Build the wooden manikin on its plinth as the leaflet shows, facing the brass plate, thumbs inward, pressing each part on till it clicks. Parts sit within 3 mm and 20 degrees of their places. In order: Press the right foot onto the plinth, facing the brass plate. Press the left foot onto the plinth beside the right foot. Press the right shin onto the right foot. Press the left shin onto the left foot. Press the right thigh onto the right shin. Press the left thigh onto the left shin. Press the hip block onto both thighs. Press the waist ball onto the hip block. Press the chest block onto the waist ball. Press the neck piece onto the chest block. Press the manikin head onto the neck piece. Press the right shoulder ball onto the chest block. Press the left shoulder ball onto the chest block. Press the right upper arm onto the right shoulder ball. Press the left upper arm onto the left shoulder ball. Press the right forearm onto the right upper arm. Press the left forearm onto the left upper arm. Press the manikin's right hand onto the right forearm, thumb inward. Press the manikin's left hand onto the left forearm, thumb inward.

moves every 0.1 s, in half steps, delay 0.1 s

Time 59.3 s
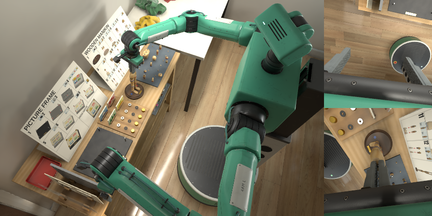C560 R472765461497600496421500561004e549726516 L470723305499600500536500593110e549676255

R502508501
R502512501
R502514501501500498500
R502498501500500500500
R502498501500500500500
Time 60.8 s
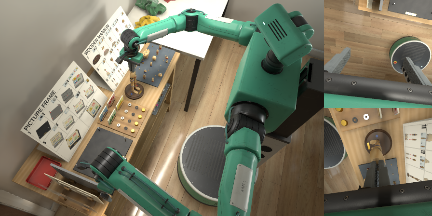C560 R472763461499600496403500526004e548723516 L470723305499600500536500593110e549676255

R502498501502412501500
R502498501502406501500
R504498501502402501500
R504498501500400500500
R502498501500396500500
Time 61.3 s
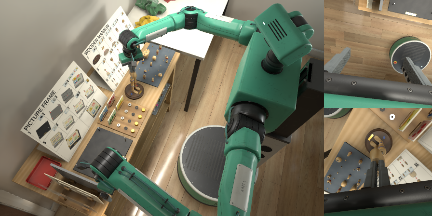C560 R472763461502600498420501440004e547719516 L470723305499600500536500593110e549676255

R502498501499396502500
R502498501499396502500
R502498501500400500500
R502496501499400502500
R502498501499406502500
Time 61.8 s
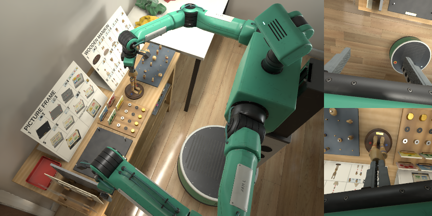C560 R471763460502600500497500400004e546716516 L470723305499600500536500593110e549676255

R502498501499410502500
R503498499499412502500
R502498501500420500500
R502498501500432500500
R502498501500460500500
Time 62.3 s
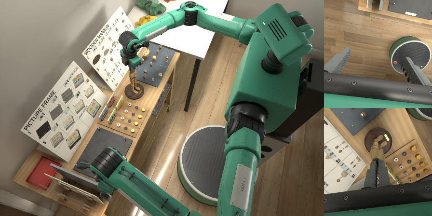C560 R471763460500600501575500434004e546713516 L470723305499600500536500593110e549676255

R504498501500486500500
hold
hold
R502498501497500501500
R504502501494500504500
R506506502493502508500
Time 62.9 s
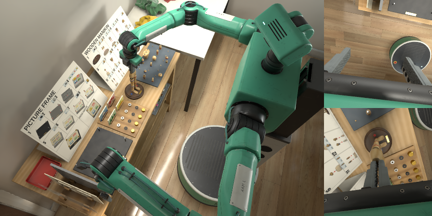C560 R471763460500600500579500439004e546713517 L470723305499600500536500593110e549676255

R505506504
R502508501
R502508501
R502508501
R504508501
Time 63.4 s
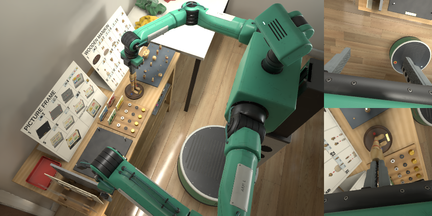C560 R471765460497600497579501438004e548715519 L470723305499600500536500593110e549676255

R504508501
R502508501
R502508501
hold
R502510501
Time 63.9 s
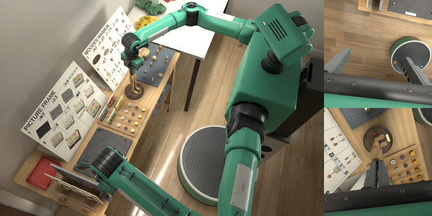C560 R471767461497600497579501438004e548716519 L470723305499600500536500593110e549676255

hold
R502498501
hold
hold
hold
hold
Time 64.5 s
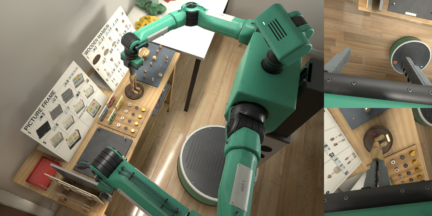C560 R471767461497600497579501438004e548716519 L470723305499600500536500593110e549676255

hold
R502498501500500500514
R504498501500500500509
hold
hold
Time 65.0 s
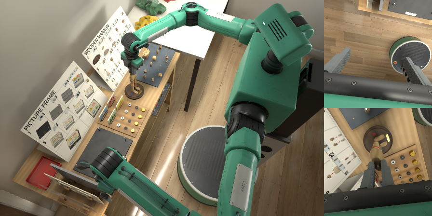C560 R471767461497600497579501438013e548716519 L470723305499600500536500593110e549676255

R504494501500504500500
R507476505501514496500
R517466513504528495500
R538478529503542497503
R557500543501550498500
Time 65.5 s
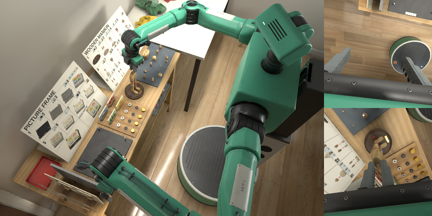C560 R475762464499600500564500423016e550714522 L470723305500600500536500593110e549676255

R568522551498556499495
R570542552498558499500
R568552551500562500500
R565556548500564500500
R563562547500564500500
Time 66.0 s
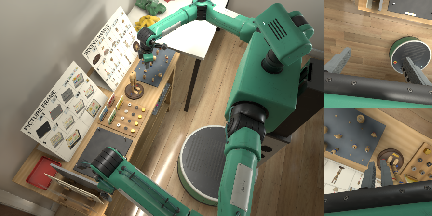C560 R493774478499600500511500401011e567722537 L470723305499600500536500593110e549676255

R559566543501562498500
R555570542501562498500
R550572538500560500500
R542574531500556500500
R532568523500550500500
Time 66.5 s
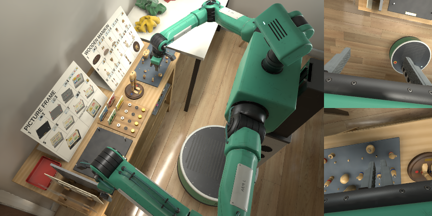C560 R506792488499600500460500408011e580730544 L470723305499600500536500593110e549676255

R519554513500540500500
R508534507500526500500
R504516501500512500500
hold
hold
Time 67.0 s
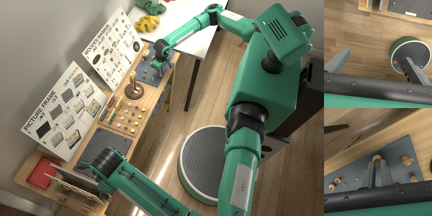C560 R509803490500600500437500423011e585737544 L470723305499600500536500593110e549676255

R504504501
R504512501
R504512501
R502508501
R502506501
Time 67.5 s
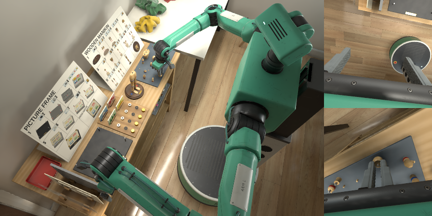C560 R510805490500600500437500422011e586738544 L470723305499600500536500593110e549676255

hold
hold
R502500501500502500489
hold
hold
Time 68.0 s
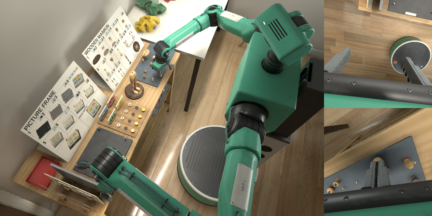C560 R510806490500600501436500423004e586738544 L470723305499600500536500593110e549676255

R502498501
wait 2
R501474498497506501500
R497448497498514499500
R483428487500526500500
R469416475500538500500
R459414467500544500500
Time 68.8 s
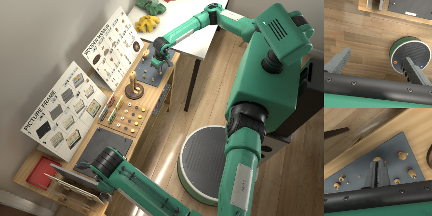C560 R507794488499600500425499434004e581734543 L470723305499600500536500593110e549676255

R454418464500548500500
R450424462500552500500e436474465
R447426459500554500500
R444426456500554500500
R440430454500554500500
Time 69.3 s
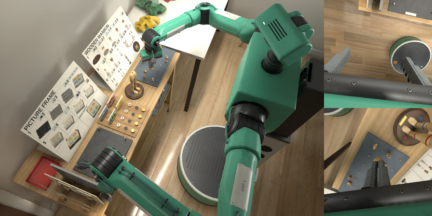C560 R494774478500600500404500472004e568729536 L470723305499600500536500593110e549676255

R438436453502552501500
R439440452501552503500
R444454456499548502500
R448468461499544502500
R467494475499534502500
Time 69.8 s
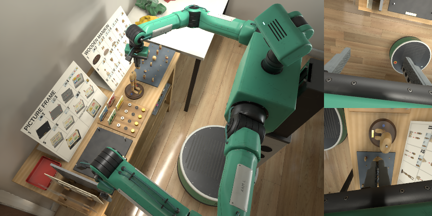C560 R477757465500600500402500522004e550722520 L470723305499600500536500593110e549676255

R483512487501526503500
R497514497500514500500
hold
hold
hold
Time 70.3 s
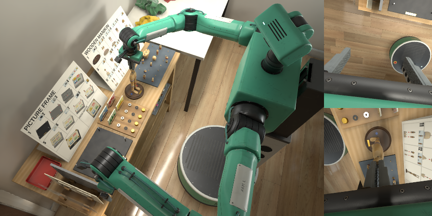C560 R472758461500600500409500541004e547722515 L470723305499600500536500593110e549676255

R502500501
R500504500499500502500
R501508498
R503508499
R502508501
R502508501
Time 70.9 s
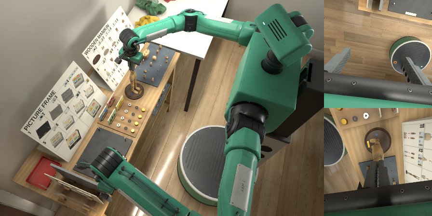C560 R471760460499600500409500541004e547723515 L470723305499600500536500593110e549676255

R504508501
R504508501
R504508501
R502508501
R502508501
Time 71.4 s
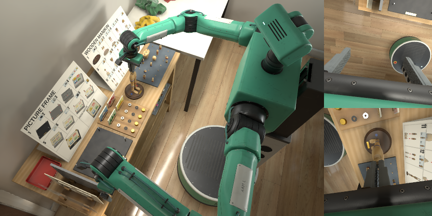C560 R471763460499600500409499541004e547724514 L470723305499600500536500593110e549676255

R504508501
R501500503
R501500503
hold
hold
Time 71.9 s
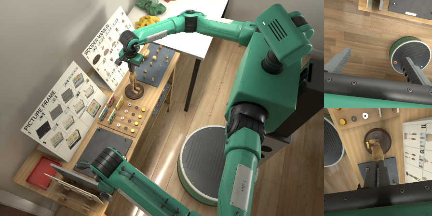C560 R471763460499600499409500541004e547724514 L470723305500600500536500593110e549676255

hold
hold
R504500501500500500515
R504500501500500500509
R504498501
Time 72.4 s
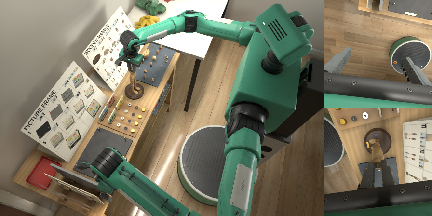C560 R471763460499600500409500541018e547724514 L470723305499600500536500593110e549676255

R505486508
R508476520500500500534
R512484547
R521506576501498498500
R525526593
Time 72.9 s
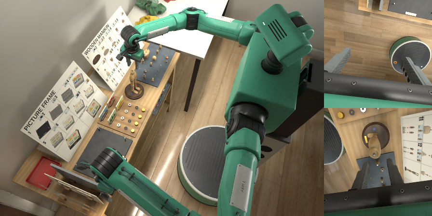C560 R473760468500600500409500541046e549723518 L470723305499600500536500593110e549676255

R527536600
R526540597
R524542595500498500500
R524546595
R525548593
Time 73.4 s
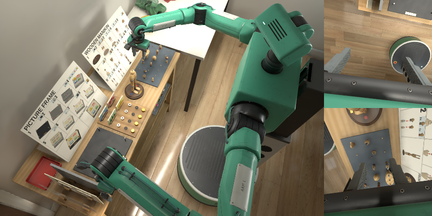C560 R479771495500600500408500539047e563726532 L470723305499600500536500593110e549676255

R525552593500498500500
R523552592
R523554586
R522552579
R517548562500498500500
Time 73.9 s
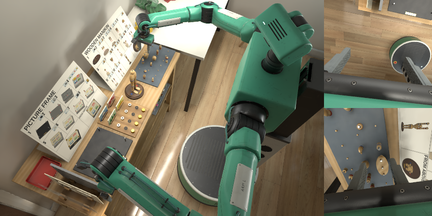C560 R485787519501600500408501538047e576730541 L470723305499600500536500593110e549676255

R510538536
R506524517
R502506505501500503500
hold
hold
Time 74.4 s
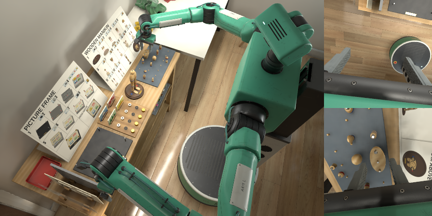C560 R487794527500600500407500537047e580733543 L470723305499600500536500593110e549676255

R503518499
R503538499
R503544499
R502540501
R502526501
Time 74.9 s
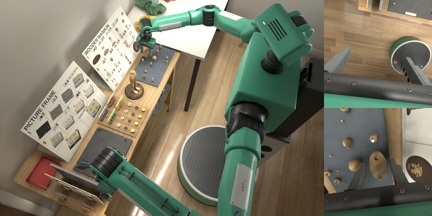C560 R487802526500600500407500537047e580736541 L470723305499600500536500593110e549676255

hold
R502500501
R502498501500500500460
R502498501500500500460
R502498501500500500466
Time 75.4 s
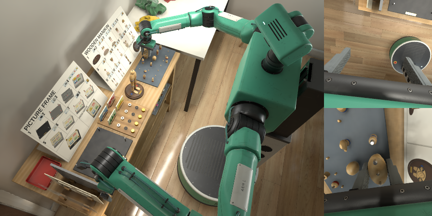C560 R487804526500600500407500537033e579737541 L470723305499600500536500593110e549676255

hold
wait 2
R501472496
R500444489
R495422468
R491412450
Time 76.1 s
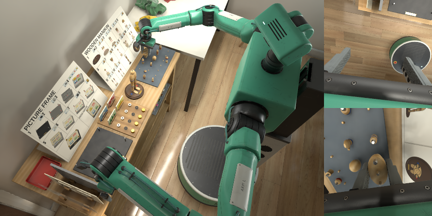C560 R487796524500600500407500537033e578734542 L470723305499600500536500593110e549676255

R486412435500502500500
R484418428
R484424422498502499500
R485426420
R483430419500502500500
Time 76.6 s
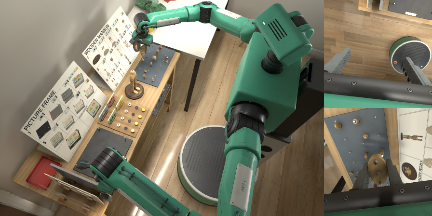C560 R482776507500600500408500539033e571728539 L470723305499600500536500593110e549676255

R481432418
R483434415
R482438412500502500500
R481444409
R481450408497502501500
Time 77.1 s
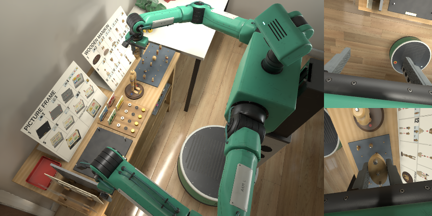C560 R477757483500600500408500540033e557721528 L470723305499600500536500593110e549676255

R481466414
R484484423500502500500
R491508450
R498524476
R502518494
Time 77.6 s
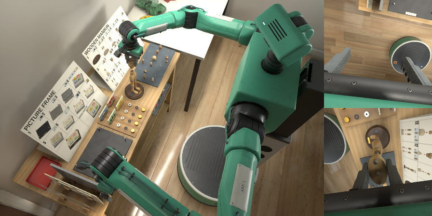C560 R472751461500600500409500542033e546718515 L470723305499600500536500593110e549676255

hold
hold
hold
R502500501
R502502501
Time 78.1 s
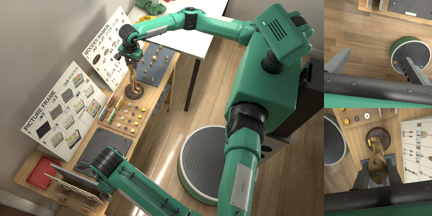C560 R472753460500600500409500542033e546720514 L470723305499600500536500593110e549676255

R504506501
R504508501
R502508501
R502508501
R504508500
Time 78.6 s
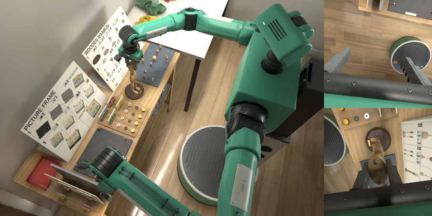C560 R472755460500600500409500542033e546720514 L470723305499600500536500593110e549676255

R504508501
R504508501
R502510501
R501498503
hold
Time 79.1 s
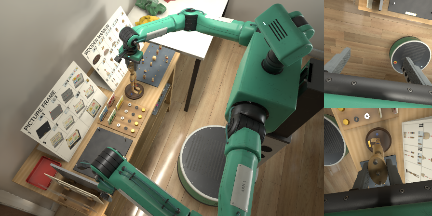C560 R472757460500600499409500542033e546721514 L470723305499600500536500593110e549676255

hold
hold
hold
hold
R502498501500500500514
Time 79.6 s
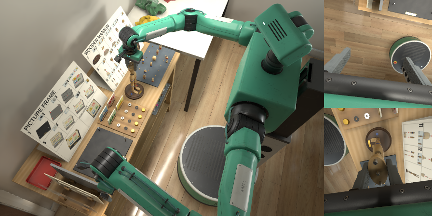C560 R472757460500600499409500542033e546721514 L470723305499600500536500593110e549676255

R502498501500500500509
hold
R504478501
R504452501501500503500
R508436507e496452509
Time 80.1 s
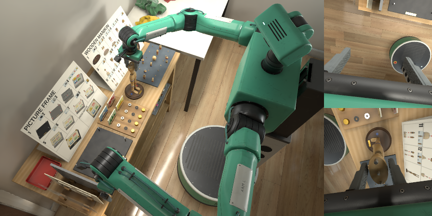C560 R472754460500600500409500541042e546719514 L470723305499600500536500593110e549676255

R515438516500500500469e504434523
R533462538e519456539
R551496558e545476564
R561526570e555494570
R563544573e564514569
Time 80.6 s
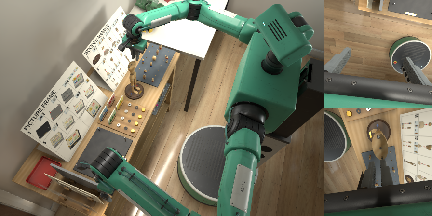C560 R478744467499600500409499541011e551709524 L470723305499600500536500593110e549676255

R562556568e562532557
R559558565e564536552
R557562564e565530548
R555564563
R557568564
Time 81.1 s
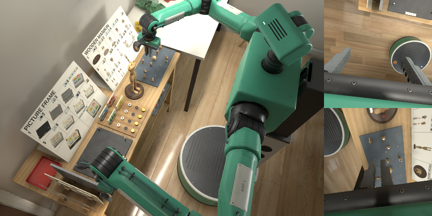C560 R495762488499600500409499541011e574717544 L470723305499600500536500593110e549677255

R556568562
R552568560e567536527
R550570559
R551574558
R550576555
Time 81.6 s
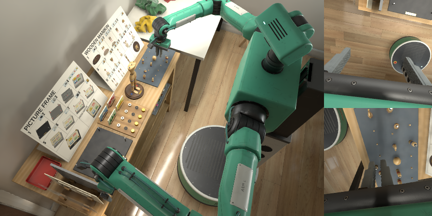C560 R510782505499600500409499542011e594725552 L470723305499600500536500593110e549676255

R547576552
R540574547
R527560531
R517546517
R508524507500500500500
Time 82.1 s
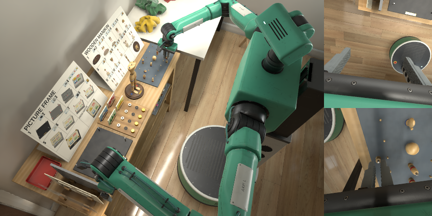C560 R520801517499600500409500541011e605730554 L470723305499600500536500593110e548676255

R504508501
hold
hold
R499504502
R499510502
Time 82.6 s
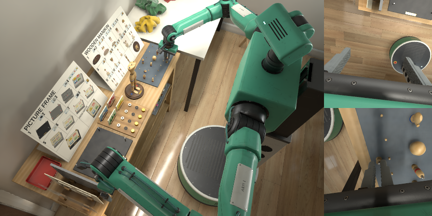C560 R520804517500600500409500541011e605730554 L470723305499600500536500593110e548676255

R502512501
R502510501
R502506501
R502502501
hold
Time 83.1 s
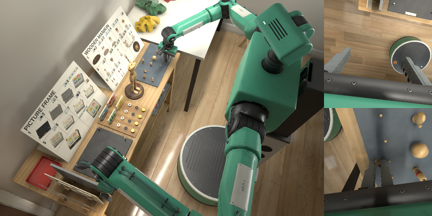C560 R520806518500600500409500541011e604732554 L470723305499600500536500593110e548676255

R502500501500500500488
hold
hold
hold
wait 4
R502474501
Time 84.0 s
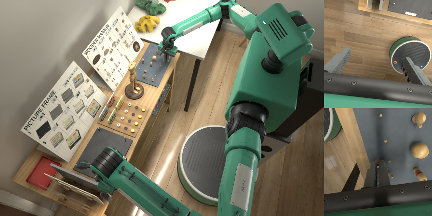C560 R520807518500600500409500541004e604732554 L470723305499600500536500593110e548676255

R501448498
R490428486498500499500
R479418471e468470501
R468416460e452476493
R462420454e445484486
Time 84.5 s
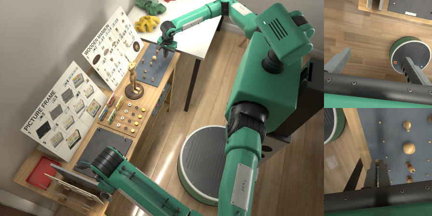C560 R516790513500600499409500541004e599725554 L470723305499600500536500593110e548676255

R458422448e437482481
R456426447
R456430447
R453432444
R453434442
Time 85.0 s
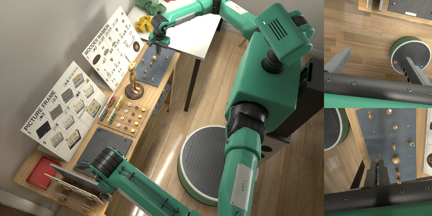C560 R505771500500600499409501541004e585721549 L470723305499600500536500593110e548676255

R453434442
R452436441
R450438439501500503500
R448440438
R447444437
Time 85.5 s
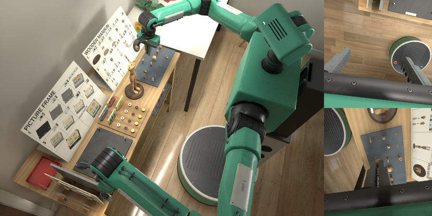C560 R491753483500600499409500541004e565715538 L470723305499600500536500593110e549676255

R445448435
R445454435
R450468439
R458484448
R473506469
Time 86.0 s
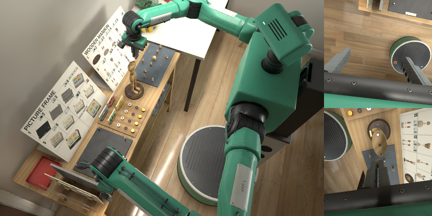C560 R474740463500600500409500541004e546706518 L470723305499600500536500593110e549676255

R490520488
R499516497
hold
hold
hold
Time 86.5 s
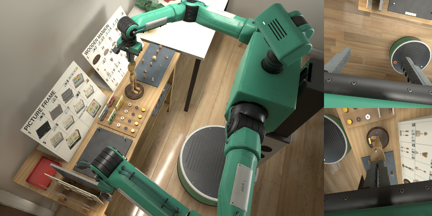C560 R471743460500600499409500541004e545707516 L470723305499600500536500593110e549676255

R504502500
R504506501
R504508501501500498500
R502508501
R502510501
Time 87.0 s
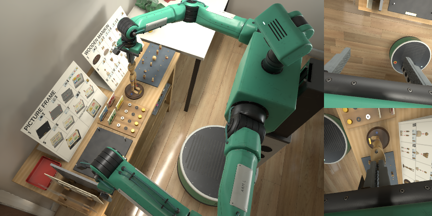C560 R471745460501600500409501541004e545708515 L470723305499600500536500593110e549676255

R504510501
R504508501
R502508501
R502510501
hold
